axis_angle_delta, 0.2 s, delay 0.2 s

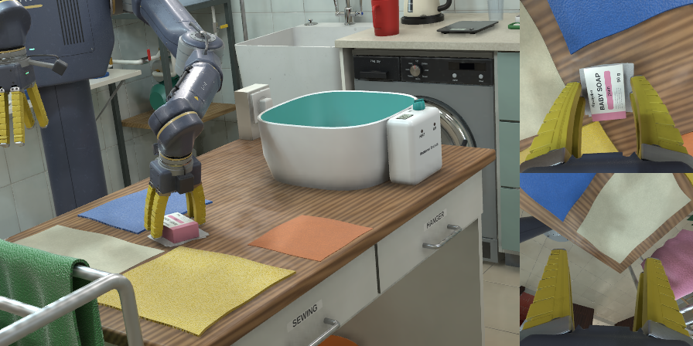R 592 -140 236, 0 0 -100, 91 -42 0, 110. L 697 113 24, -30 -6 -95, -22 98 0, 77. Camera 2342 -215 634, -91 29 -30, 33 94 -10

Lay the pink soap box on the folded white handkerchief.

right position: 0.0 0.0 0.0
left position: 0.2 0.0 0.7; rotation: 0.31 -0.95 0.00 0.1; gripper: 7.6
